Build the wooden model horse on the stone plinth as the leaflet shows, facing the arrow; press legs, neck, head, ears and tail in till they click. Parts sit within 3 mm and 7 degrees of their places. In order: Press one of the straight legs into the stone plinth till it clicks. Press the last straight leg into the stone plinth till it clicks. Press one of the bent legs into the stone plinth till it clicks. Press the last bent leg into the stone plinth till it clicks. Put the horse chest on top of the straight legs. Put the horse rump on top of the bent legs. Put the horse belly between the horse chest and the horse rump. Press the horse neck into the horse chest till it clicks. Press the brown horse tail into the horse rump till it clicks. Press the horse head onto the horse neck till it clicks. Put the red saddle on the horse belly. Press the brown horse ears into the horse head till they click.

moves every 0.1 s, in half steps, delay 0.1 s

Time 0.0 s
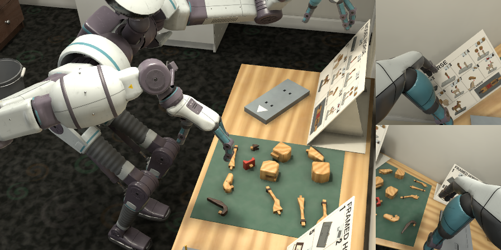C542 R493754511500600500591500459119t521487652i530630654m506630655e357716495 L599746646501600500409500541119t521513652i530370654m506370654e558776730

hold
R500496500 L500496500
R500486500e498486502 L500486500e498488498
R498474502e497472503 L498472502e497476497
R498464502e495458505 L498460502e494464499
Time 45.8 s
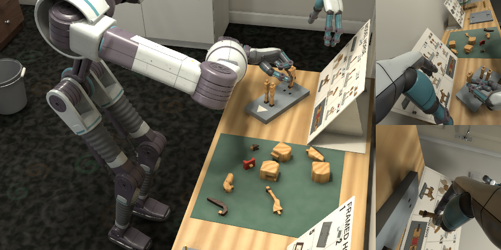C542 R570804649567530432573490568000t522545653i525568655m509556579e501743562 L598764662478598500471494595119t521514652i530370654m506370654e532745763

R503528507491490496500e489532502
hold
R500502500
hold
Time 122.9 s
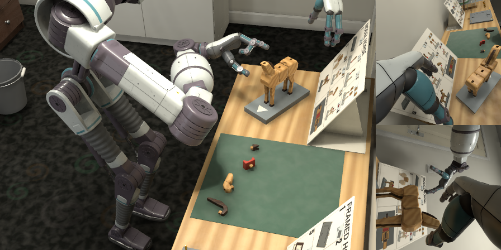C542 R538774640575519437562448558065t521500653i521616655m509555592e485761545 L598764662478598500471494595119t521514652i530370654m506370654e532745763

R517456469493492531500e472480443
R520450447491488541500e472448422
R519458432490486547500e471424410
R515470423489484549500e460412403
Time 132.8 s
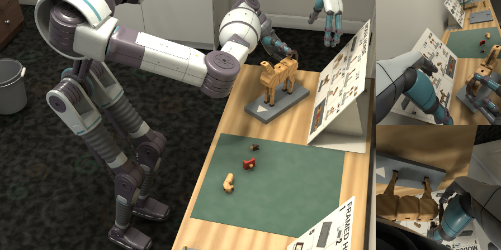C542 R572787656559506420532589531052t522510654i522609655m509556578e505752587 L598764662478598500471494595119t521514652i530370654m506370654e532745763

R500502498
hold
R503500497498500500500
R504502499496502499500t500512499
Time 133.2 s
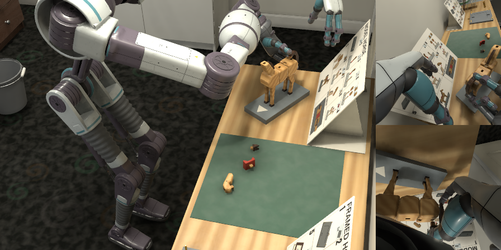C542 R572787655560505420533590530052t522510654i522609655m509556578e505752587 L598764662478598500471494595119t521514652i530370654m506370654e532745763

R506504499496504499500
R504508501
R500510500
R498510500
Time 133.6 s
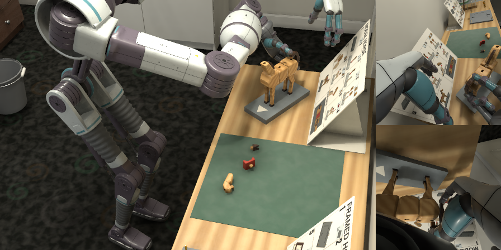C542 R573788656558504419533590528052t522510653i522609655m509556578e505752588 L598764662478598500471494595119t521514652i530370654m506370654e532745763

R500508500
R500510500e493516503
R500510500e489526502
R500508500e489528502
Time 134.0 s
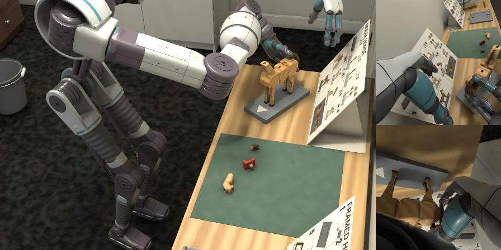C542 R573790655558504419533590528053t522510653i522609655m509556578e503756588 L598764662478598500471494595119t521514652i530370654m506370654e532745763

R500506500e491518502
R500506500e495510503
R500506500
R500508502
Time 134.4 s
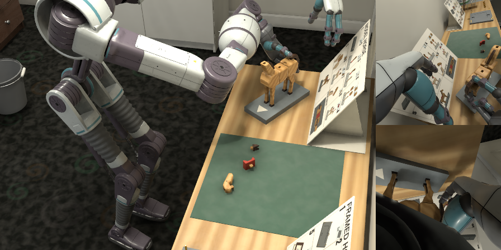C542 R573791655558504419533590528053t521509653i522608655m509556578e502758589 L598764662478598500471494595119t521514652i530370654m506370654e532745763

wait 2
Rt502514500i500491500
R500502500t501507500i500496500
R500500500t501500500i501500500
Rt500499500i501501500
hold
R498500502t500499500i500501500
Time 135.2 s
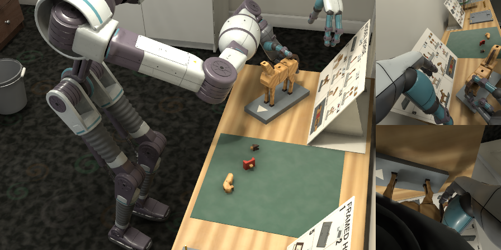C542 R573791655558504419533590528057t521505653i522608655m509556578e502758589 L598764662478598500471494595119t521514652i530370654m506370654e532745763

R497498503t500499500i500502500
R492498510t500495500i500506500m500500502
R488498518t501494500i500507500m500499507
R482498525t501496500
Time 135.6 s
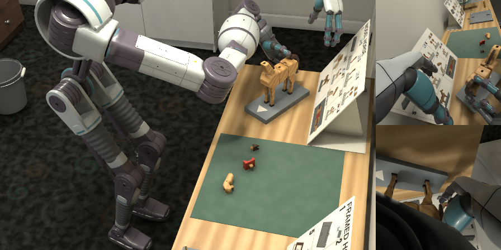C542 R571791658558504419533590528063t521501653i522614655m509556581e502759590 L598764662478598500471494595119t521514652i530370654m506370654e532745763

R476498527i500501499m500500507
R455506521514504493500m500500507
R433516508530508484500m500499506
R414528479539512480500m500499505
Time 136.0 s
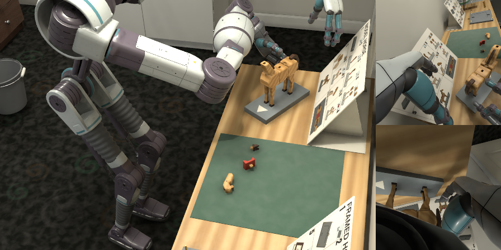C542 R562793662556510418539585537064t522500653i522615654m509555590e500764590 L599764662478598500471494595119t521514652i530370654m506370654e532745763

R406536453544512477500
R406538432546514475500
R411536421546516475500e420564388
R417530412546520477500e412556387
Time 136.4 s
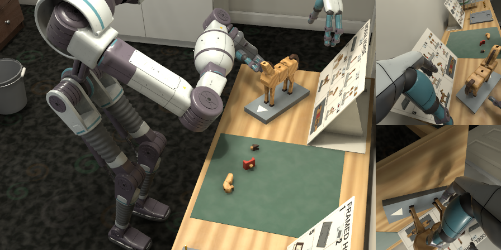C542 R540801647551531420558556559064t522500653i522615654m509554593e485779569 L598764662478598500471494595119t521514652i530370654m506370654e532745763

R424526408545522479500e401552388
R431524401545524483500e391546390
R439518395545528483500e382536392
R446514390544530485500e377526396
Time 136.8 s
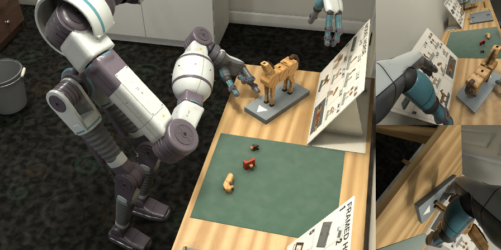C542 R527806629543550425573530562064t522500653i522615654m509554593e462789545 L598764662478598500471494595119t521514652i530370654m506370654e532745763

R451510389542530487500e372516401
R457506388541532489500e371506406
R464502386541534491500e372492411
R469502387542534493500e375482417
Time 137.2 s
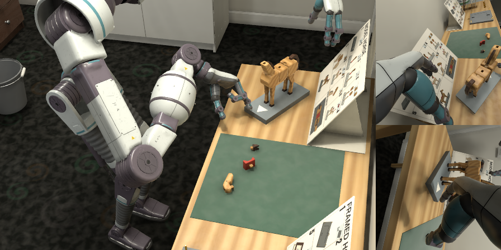C542 R517808603529572438589504546064t522500653i522615654m509554593e435790525 L598764662478598500471494595119t521514652i530370654m506370654e532745763

R475498388542534495500e377472424
R479496389540536496500e384464432
R483494388540536496500e391454437
R487496391541536499500e398448441
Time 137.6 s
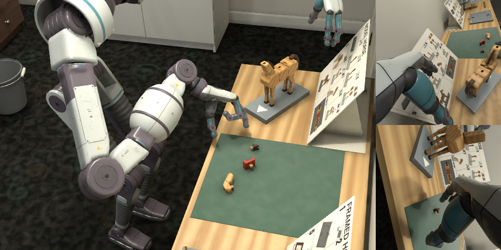C542 R512808583518587454597492524064t522500653i522615654m509554593e410783510 L598764662478598500471494595119t521514652i530370654m506370654e532745763

R490494394541536499500e407444449
R494494396541536501500e413442457
R495496399541536501500e420442462
R499498403539536500500e429444468
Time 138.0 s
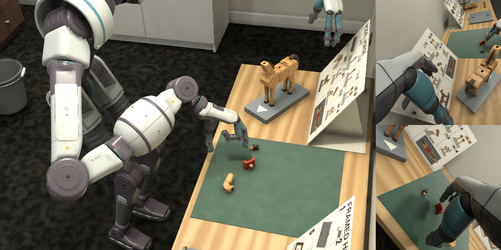C542 R510808559508598483599490491064t522500653i522615654m509554593e392770500 L598764662478598500471494595119t521514652i530370654m506370654e532745763

R499502410538536502500
R501506422536532502500
R502514435531528501500
R502522453525524499500
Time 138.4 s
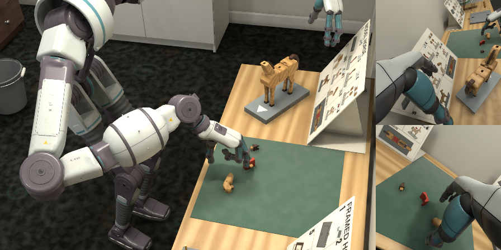C542 R511810545505600506594498467064t522500653i522615654m509554593e381762496 L598764662478598500471494595119t521514652i530370654m506370654e532745763

R501526469521518498500
R499520485511510498500
hold
hold
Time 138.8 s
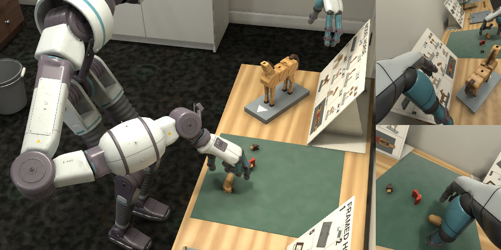C542 R511813542506599513592500461064t522500653i522615654m509554593e377761496 L598764662478598500471494595119t521514652i530370654m506370654e532745763

R502498500500500500500
R500500500
hold
hold
hold
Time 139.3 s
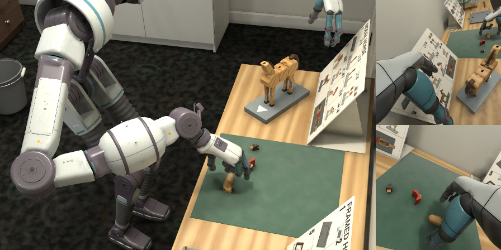C542 R511813542506599513592500461064t522500653i522615654m509554593e377761496 L598764662478598500471494595119t521514652i530370654m506370654e532745763

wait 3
R500510502t500505500i500494500
R500520502t500509500i500491500
R498526500t500511500i500489500
R498524500t500512500i500489500
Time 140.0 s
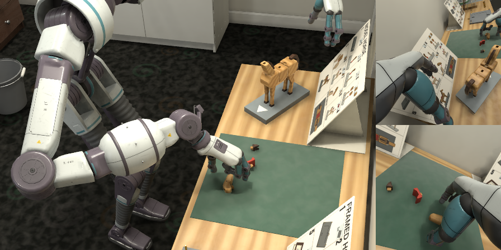C542 R510816542506599514592500461052t522508653i522606654m509554593e377762497 L598764662478598500471494595119t521514652i530370654m506370654e532745763

R498522500t500511500i500489500
R500516500t500511500i500489500
R500508500500502500500t499510500i500489500
Rt500510500i501491500
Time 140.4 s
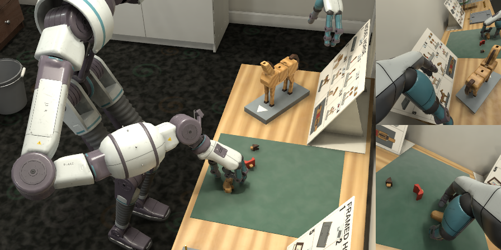C542 R510820542506599514592500460030t521523653i522590654m509554593e376764498 L598764662478598500471494595119t521514652i530370654m506370654e532745763

Rt500509500i500496500
Rt500502500i500497500
Rt500502500i500497500
Rt500503500
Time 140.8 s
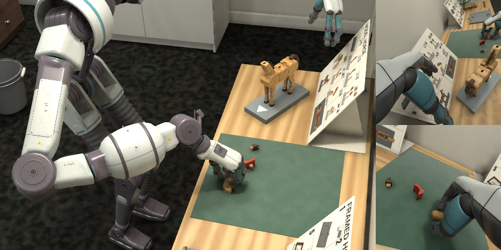C542 R510820542506599514592500460023t521528653i522587654m509554593e376764498 L598764662478598500471494595119t521514652i530370654m506370654e532745763

Ri500497500
Rt500504500i500497500
Rt500504500i500497500
Rt500504500i500497500
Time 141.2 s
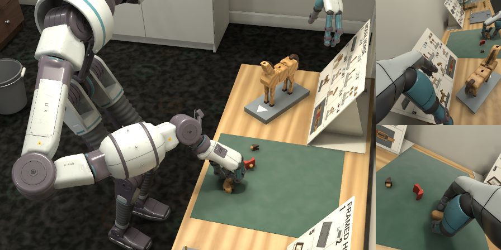C542 R510820542506599513592500460015t522533653i523583654m509554593e376764498 L598764662478598500471494595119t521514652i530370654m506370654e532745763

Rt500504500i500497500
Rt500504500i501497500
Rt500504500i501497500
Rt499504500i500497500
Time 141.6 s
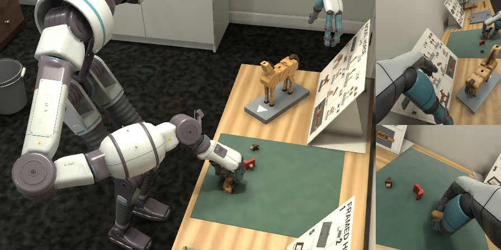C542 R510820542506599513592500460009t522537653i524579654m509554593e376764498 L598764662478598500471494595119t521514652i530370654m506370654e532745763

Rt500504500i500497500
Rt500504500i500497500
Rt500499500i500497500
Rt500505499i500496499
